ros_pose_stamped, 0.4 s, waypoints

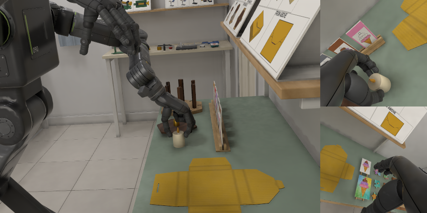R 360 -332 1162, 0 0 -100, 97 -26 0, 96, tips 15 -12 123, 21 106 124, 4 106 125, -13 107 122, -28 104 102. L 466 14 825, 0 0 -100, -100 1 0, 36, tips 15 -21 124, 24 -72 125, 6 -71 125, -10 -40 66, -21 -39 59. Camera 522 -1020 1259, -10 95 -31, 99 7 -9
right_pose: {position: {x: 0.3596, y: -0.3318, z: 1.1619}, orientation: {x: 0.793, y: 0.609, z: 0.002, w: 0.001}}
right_gripper: {position: 0.0960}
right_thumb: {thumb_x: 0.0150, thumb_y: -0.0120, thumb_z: 0.1231}
right_index: {index_x: 0.0211, index_y: 0.1057, index_z: 0.1242}
right_middle: {middle_x: 0.0040, middle_y: 0.1063, middle_z: 0.1253}
right_ring: {ring_x: -0.0125, ring_y: 0.1067, ring_z: 0.1216}
right_little: {little_x: -0.0282, little_y: 0.1044, little_z: 0.1022}
left_pose: {position: {x: 0.4658, y: 0.0143, z: 0.8252}, orientation: {x: 0.702, y: -0.712, z: 0.000, w: 0.002}}
left_gripper: {position: 0.0358}
left_thumb: {thumb_x: 0.0153, thumb_y: -0.0205, thumb_z: 0.1240}
left_index: {index_x: 0.0238, index_y: -0.0716, index_z: 0.1252}
left_middle: {middle_x: 0.0059, middle_y: -0.0711, middle_z: 0.1254}
left_ring: {ring_x: -0.0097, ring_y: -0.0399, ring_z: 0.0659}
left_little: {little_x: -0.0209, little_y: -0.0389, little_z: 0.0595}

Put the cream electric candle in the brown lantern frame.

right_pose: {position: {x: 0.3596, y: -0.3318, z: 1.1619}, orientation: {x: 0.793, y: 0.609, z: 0.002, w: 0.002}}
left_pose: {position: {x: 0.4659, y: 0.0143, z: 0.8253}, orientation: {x: 0.702, y: -0.712, z: 0.000, w: 0.002}}
left_gripper: {position: 0.0195}
left_thumb: {thumb_x: 0.0154, thumb_y: -0.0199, thumb_z: 0.1241}
left_index: {index_x: 0.0238, index_y: -0.0646, index_z: 0.1252}
left_middle: {middle_x: 0.0069, middle_y: -0.0703, middle_z: 0.1255}
left_ring: {ring_x: -0.0098, ring_y: -0.0399, ring_z: 0.0658}
left_little: {little_x: -0.0215, little_y: -0.0389, little_z: 0.0596}
